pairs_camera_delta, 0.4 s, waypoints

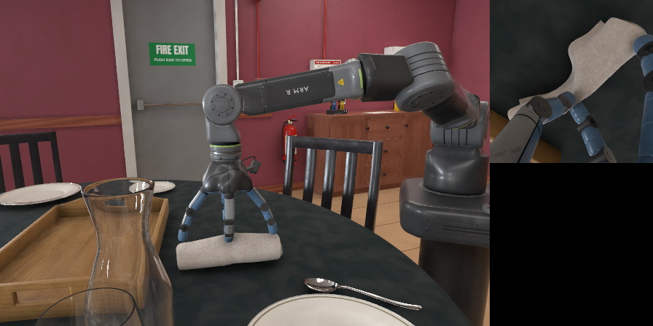R -32 137 680, 2 98 20, 13 19 -97, 0, tips 0 -5 148, 90 0 145, -1 10 149, -90 0 145. Camera 347, -2 -98 -21

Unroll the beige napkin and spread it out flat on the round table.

position x=+7 y=+37 z=-36 rotation rx=+0.0 ry=+0.0 rz=+0.1 thumb thumb_x=+0 thumb_y=+30 thumb_z=-22 index index_x=+0 index_y=+0 index_z=+0 middle middle_x=+1 middle_y=-40 middle_z=-33 ring ring_x=+0 ring_y=+0 ring_z=+0
